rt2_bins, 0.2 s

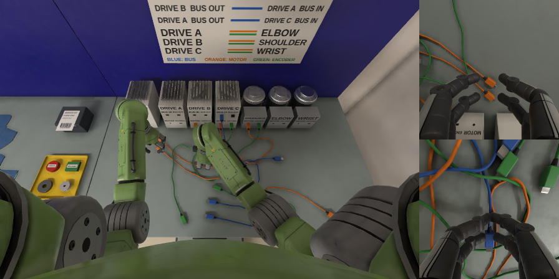R 394 19 870, 1 2 -100, -97 24 0, 0, tips 18 -2 146, 18 7 147, -18 13 145, -18 -13 146. L 434 238 944, 2 0 -100, 0 100 0, 28, tips 19 22 147, 18 -22 147, -18 -22 147, -18 23 147. Base. Head 0 62. Camera 97 1 1647, 47 0 -88, 0 -100 0

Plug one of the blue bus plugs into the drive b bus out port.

0 130 124 150 128 128 105 255 128 128 128 128 128 128 128 128 128 128 128 128 128 128 128 128 128 128 197 128 128 128 128 128 128 128 128 128 128 128 128 128 128 128 128 128
